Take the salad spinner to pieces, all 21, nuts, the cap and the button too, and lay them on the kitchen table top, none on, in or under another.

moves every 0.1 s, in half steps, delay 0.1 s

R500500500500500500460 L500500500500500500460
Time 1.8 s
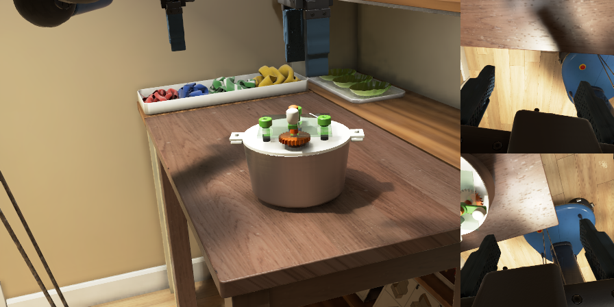C520 R529537430500600500515500401094e471494377 L474543531500600500515500401094e430508469

R497504490500496500460 L504502488501504498460
R495508476500488500460 L511504468501512496460
R490518450500474500500 L522508437500524493460
R485528419500460500460 L533512405500538490460
R482532400500452500460 L540516385499544487460
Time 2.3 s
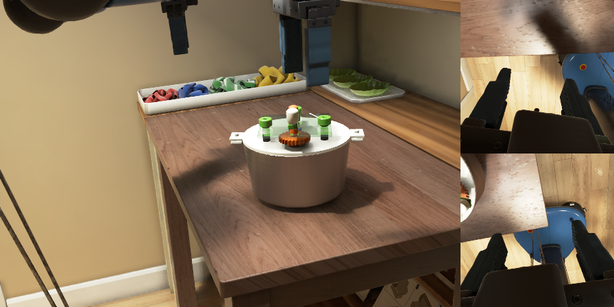C520 R527541419500600500534500406063e466500369 L479545518505600500496500400047e427511460

R479530393500448500469 L544516376498546486460
R478530392500446500500 L544516376496548485467
R478528392500446500500 L543518378493548485500
R478524392497446500500 L543516378492548484500
R481520391497446500500 L544514376491548486500
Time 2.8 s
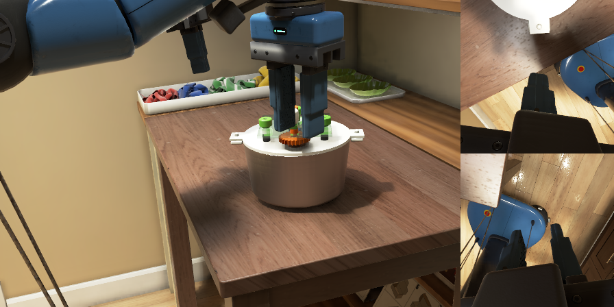C520 R520549389500600501576500435032e452509351 L491550484517598491452500412000e416513447

R481516391498448499500 L544510373489548487500
R480516396498450499500 L542508372489550487500
R485512417499458502500 L541508374488550489500
R490508446499472502500 L541506374487548491500
R496504472498486499500 L543506375486548492500
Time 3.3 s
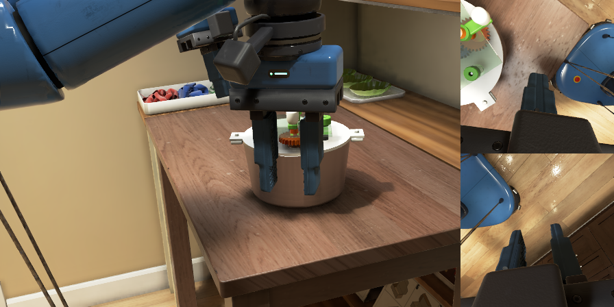C520 R516553364500600501596500471032e441512342 L502552448518595474418500443000e415513446

R500502490498494499500 L543506375486548492500
L540504375485546494500
L538504374484548495500
L539502372484548495500
L539502372484548498500
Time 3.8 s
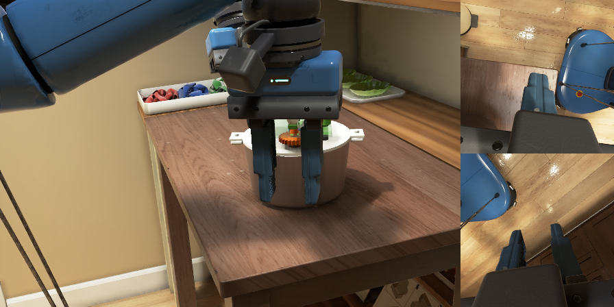C520 R516553363500600500597500474032e441512342 L512554413506589455401500486000e430512444

L537502376484548498500
L536502380484546501500
L528502401487538501500
L520500433490526500500
L512498464494514501500
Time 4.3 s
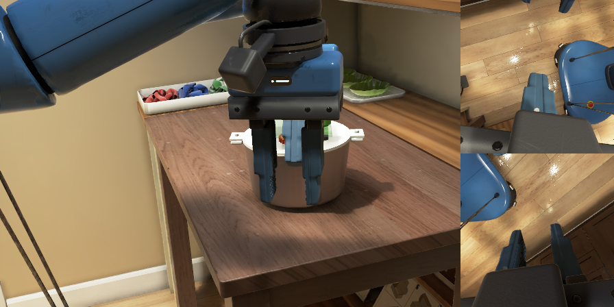C520 R516553363500600500596500474032e441512342 L520555384486583446403500524000e451505436

L505496486
L501498498
hold
hold
hold
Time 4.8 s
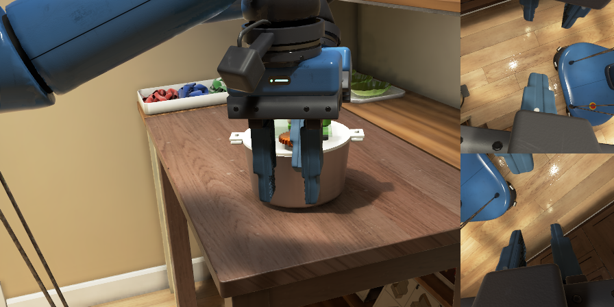C520 R516553363500600500596500474032e441512342 L521555383485583446404500526000e452504435

B500501500
B502506501
B505515503
B509525505
B512535507
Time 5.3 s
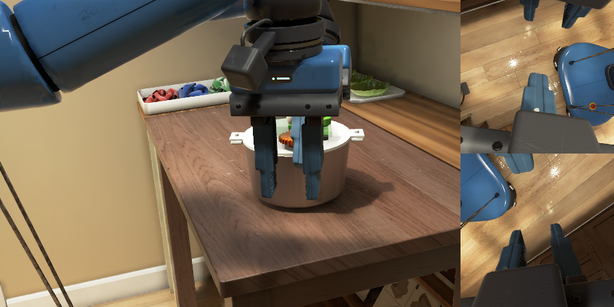C520 R517553369500600501597500475032e442512348 L522555389486583446403500525000e453504442

L502500511 B515544508
B517550509
B519555510
B520559511
B520561512
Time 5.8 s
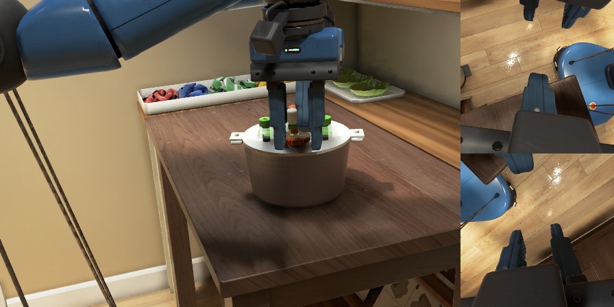C520 R523553405500600500598500478032e449512380 L527555424488583445402500522000e456504474

B520561512
B520559511
B519556511
B518553510
B516546508
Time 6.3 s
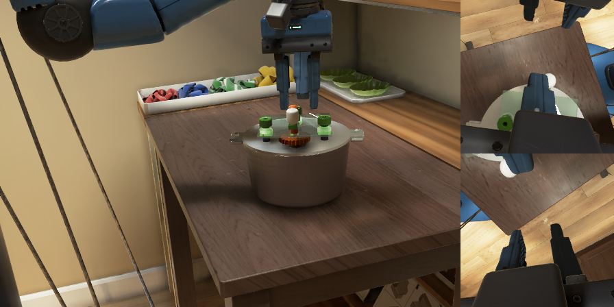C520 R528553444500600500598500482032e455512416 L531555464490582444402500518000e458504510

B513538507
B510529506
B507520504
B503510502
hold
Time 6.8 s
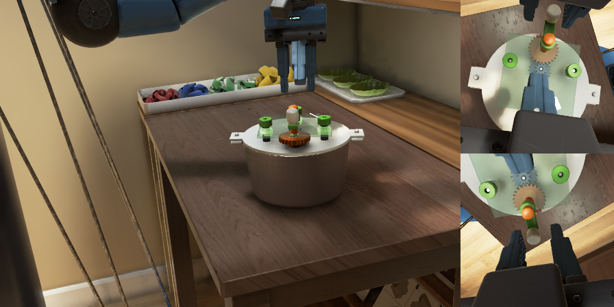C520 R529553462500600500599500484032e457512432 L532555482491582444401500516000e459504526

hold
hold
hold
hold
R499500507 L500502506
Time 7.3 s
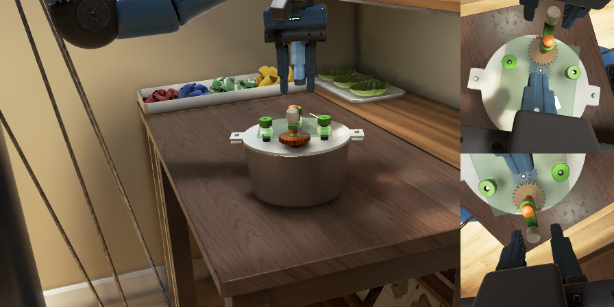C520 R529553461500600500599500484032e457512432 L532555481491583444401500516000e459504526

R494504516500498500500 L496508510
R490512526500496500500 L493516513500498500500
R492534520 L489536506500496500500
R495550509 L487554496
R497542503 L491554486
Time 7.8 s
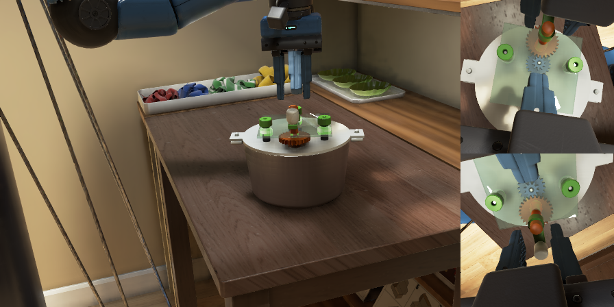C520 R528560465500600500599500486032e456513432 L530563482492582444401500514000e456505527

R501524501 L496544478
R500510500 L498530479
R499502499500500500468 L498518487
L498512493
L498510496
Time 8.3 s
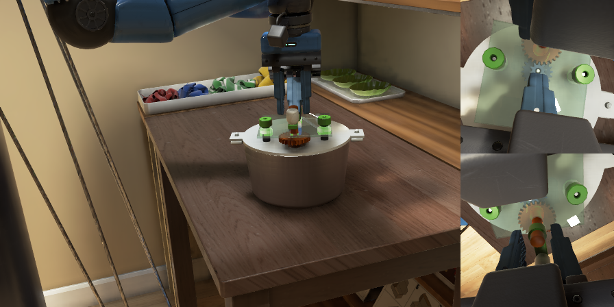C520 R528563465500600500599500486028e455513432 L530571478492582444401500514000e458504525

hold
hold
hold
hold
hold
hold
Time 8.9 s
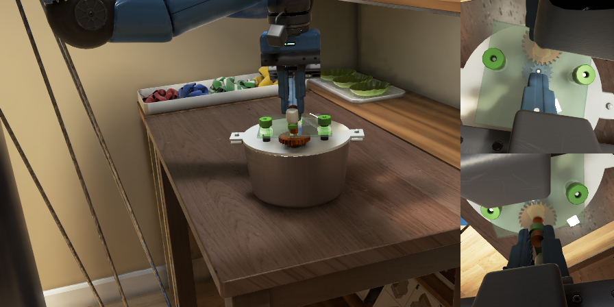C520 R527563466500600500599500486015e455513432 L530571478492582444401500514000e458504525

hold
R503500500
hold
R503500497
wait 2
R501494499
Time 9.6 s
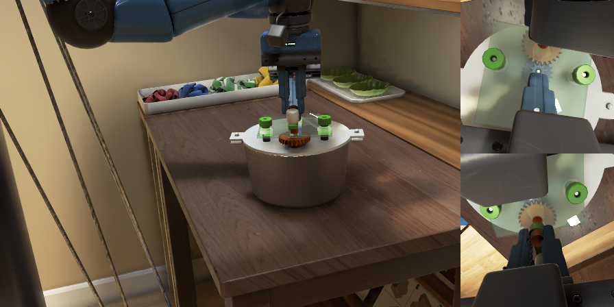C520 R528563465500600500599500486015e456513432 L530571478492582444401500514000e458504525

R501486499
R501480499
R501478501
R501486501
hold
